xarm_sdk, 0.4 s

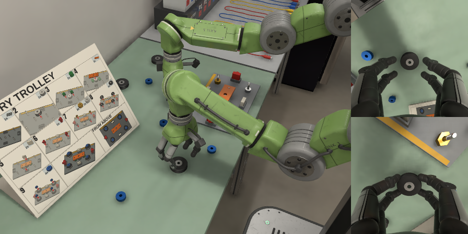R 604 -78 39, 0 0 -100, -54 84 0, 34, tips 19 -25 145, 18 25 145, -18 24 145, -18 -26 145. L 452 181 55, 0 0 -100, 45 89 0, 54, tips 18 35 147, 18 -35 147, -18 -35 146, -18 35 147. Base. Camera 203 726 785, 31 -65 -69, -90 -44 0
right.set_servo_cartesian([604.3, -77.7, 38.9, -179.9, 0.1, -147.3])
right.set_gripper_position(228)
right.move_thumb(19.1, -25.0, 144.8)
right.move_index(18.4, 24.8, 144.9)
right.move_middle(-18.4, 24.0, 145.0)
right.move_ring(-18.4, -25.7, 145.1)
left.set_servo_cartesian([452.4, 181.1, 55.1, 179.9, 0.2, 153.0])
left.set_gripper_position(366)
left.move_thumb(18.4, 35.0, 146.6)
left.move_index(18.4, -35.2, 146.5)
left.move_middle(-18.4, -35.2, 146.4)
left.move_ring(-18.4, 35.0, 146.5)
base.move(0.0, 0.0, 0.0)

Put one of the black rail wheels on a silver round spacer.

right.set_servo_cartesian([488.5, -72.9, 69.5, -180.0, 0.0, -140.5])
right.set_gripper_position(124)
right.move_thumb(18.1, -6.0, 137.7)
right.move_index(18.4, -4.9, 132.9)
right.move_middle(-18.4, -3.8, 133.6)
right.move_ring(-18.4, 5.8, 132.3)
left.set_servo_cartesian([451.1, 181.0, 55.8, 179.9, 0.3, 153.0])
left.move_thumb(18.3, 34.5, 146.6)
left.move_index(18.4, -35.5, 146.5)
left.move_middle(-18.4, -35.5, 146.4)
left.move_ring(-18.4, 35.3, 146.4)
base.move(0.1, 0.0, 0.0)
